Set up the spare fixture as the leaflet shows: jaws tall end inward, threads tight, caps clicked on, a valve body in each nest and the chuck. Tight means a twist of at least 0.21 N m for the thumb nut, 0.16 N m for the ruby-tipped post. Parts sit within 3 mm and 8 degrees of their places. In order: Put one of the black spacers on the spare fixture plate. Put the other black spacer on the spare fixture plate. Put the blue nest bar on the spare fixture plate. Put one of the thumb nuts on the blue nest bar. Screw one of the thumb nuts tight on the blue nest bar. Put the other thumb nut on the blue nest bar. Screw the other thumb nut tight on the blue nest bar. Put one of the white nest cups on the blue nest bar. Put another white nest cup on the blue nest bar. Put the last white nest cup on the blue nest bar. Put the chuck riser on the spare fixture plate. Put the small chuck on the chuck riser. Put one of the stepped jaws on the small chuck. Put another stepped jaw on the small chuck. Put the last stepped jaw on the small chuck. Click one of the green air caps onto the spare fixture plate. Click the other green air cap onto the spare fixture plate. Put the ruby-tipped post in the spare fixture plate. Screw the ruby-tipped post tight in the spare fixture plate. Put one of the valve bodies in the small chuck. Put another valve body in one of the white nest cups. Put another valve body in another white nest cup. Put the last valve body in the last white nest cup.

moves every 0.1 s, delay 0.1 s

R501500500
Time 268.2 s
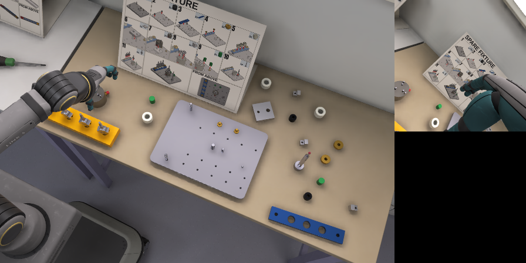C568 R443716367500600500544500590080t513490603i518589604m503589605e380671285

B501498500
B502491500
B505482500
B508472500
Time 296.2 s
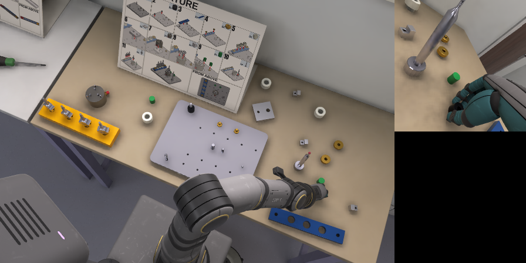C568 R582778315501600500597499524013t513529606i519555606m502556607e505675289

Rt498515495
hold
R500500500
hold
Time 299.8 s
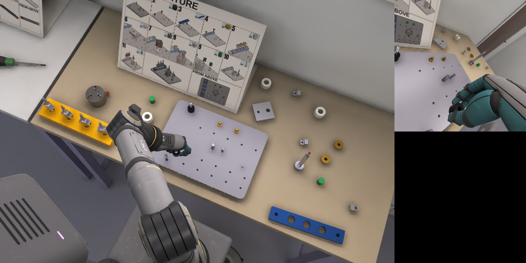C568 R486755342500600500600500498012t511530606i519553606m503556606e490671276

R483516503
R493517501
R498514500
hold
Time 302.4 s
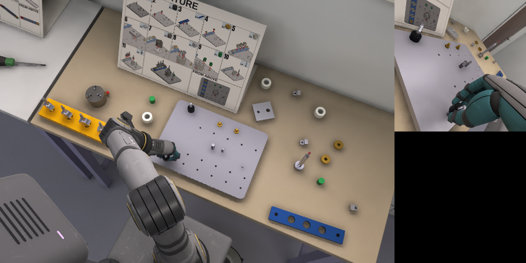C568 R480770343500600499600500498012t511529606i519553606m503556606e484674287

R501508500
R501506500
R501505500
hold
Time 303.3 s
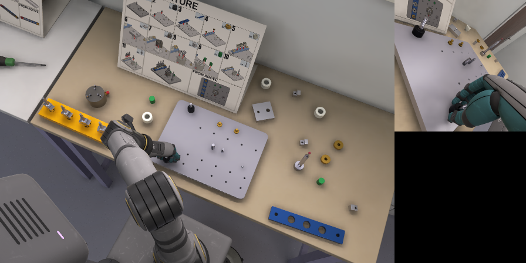C568 R480773343500600499600500498013t511529606i519553606m503556606e483675290

Rt500499500i500501500m500501500
Ri500502500m500502500
Rt500499500i500503500m500503500
Rt500498500i500503500m500503500
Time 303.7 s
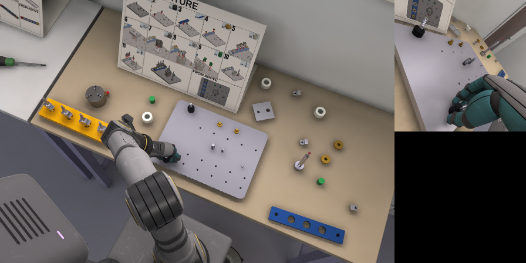C568 R480773343500600499600500498017t511527606i519555606m502558606e483675290

Rt501489498i500508499m501507499
Rt501486498i500512499m501511499
Rt501488499i499509500
Ri499504500m500504500
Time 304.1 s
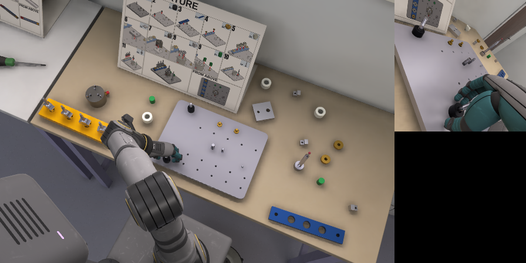C568 R480773343500600499600500498036t512517604i519564605m503567605e483675290

Rm500498500
Rt501500500i500499500m500496500
hold
hold
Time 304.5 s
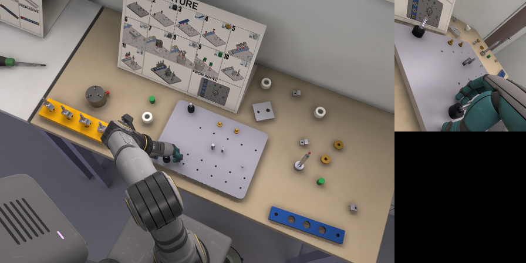C568 R480773343500600499600500498041t513513605i518566605m503567605e483675290

R501495500t500494500i500506500m500505500
R501490500t500492500i500507500m500507500
R501483500
R501477500i500503500
R503470500t500499500
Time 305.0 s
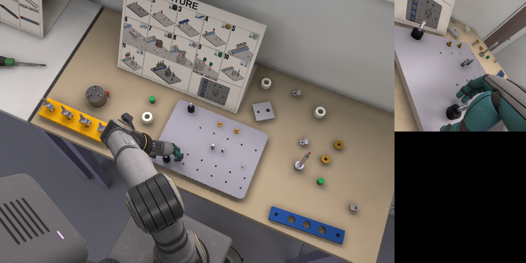C568 R480770343500600499600500498053t513506605i518572605m503572605e484674287

R506464500
R516462500500497500500
R528465500500495500500
R543474500500492500500
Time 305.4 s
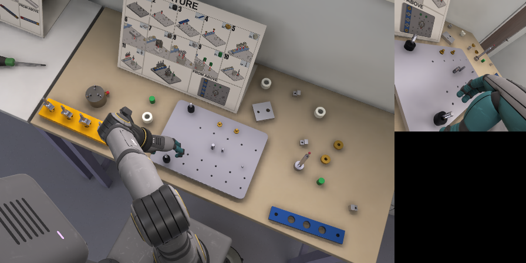C568 R481760343500600499600500499055t513506605i518573605m503573605e487672282

R553484499500490500500
R559491499500488500500
R561494498500487500500
R562495498500487500500e515501472
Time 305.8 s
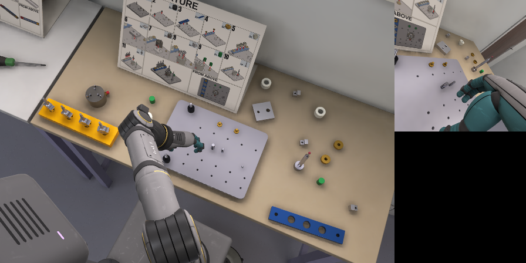C568 R496753343499600499600501509055t513506605i518573605m503573605e492671271

R563495498500487499500
R563496496501486499500
R562497493501485499500
R561498486501483500500
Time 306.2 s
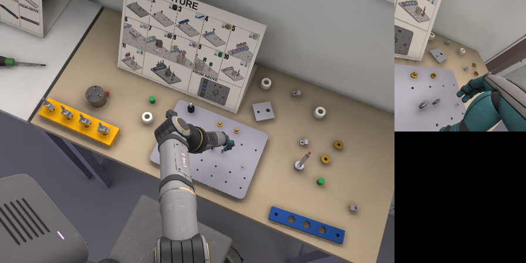C568 R516752342500600499597501524055t513506605i518573605m503573605e496672262

R558499480500481500500
R555500473500478500500
R551502468500476499500e509517456
R549503465500476499500
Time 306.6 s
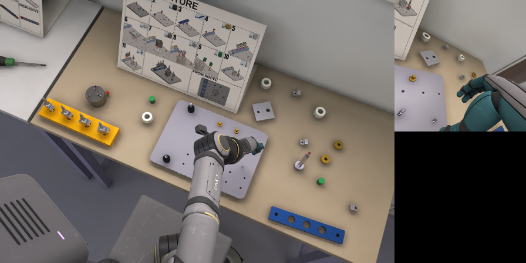C568 R537751335499600499589501546055t513506605i518573605m503573605e499675248

R548503463500475499500
R548502463500476500500e520528456
R548502463500475500500
R547504462500476500500
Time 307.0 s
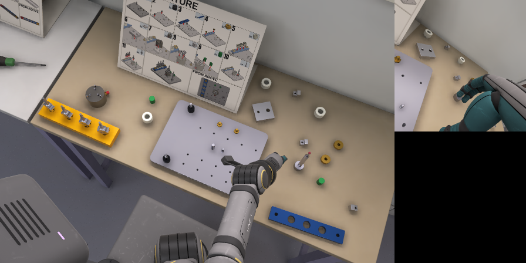C568 R552752323500600500573501569055t513506605i518573605m503573605e505684233

R546507461500476499500e529547459
R543511459500478499500
R541514458500479499500
R537517458499481500500
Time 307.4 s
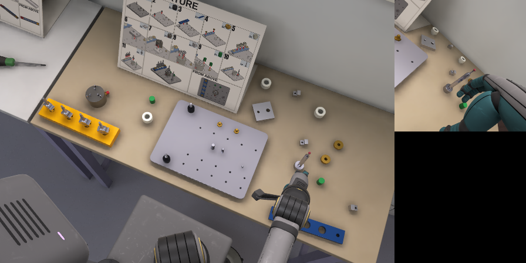C568 R565754312500600500555500584055t513506605i518573605m503573605e512695223

R533520459499483500500
R526524467499487500500e508528488
R519529475499491500500
R510530485499495500500
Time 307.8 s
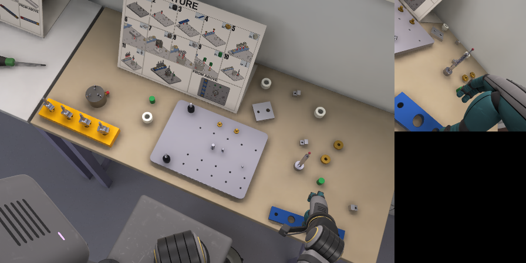C568 R577760299500600501537500593055t513506605i518573605m503573605e517710216

R505528493
R501523498500499499500e501500500
R500517501
R499511501
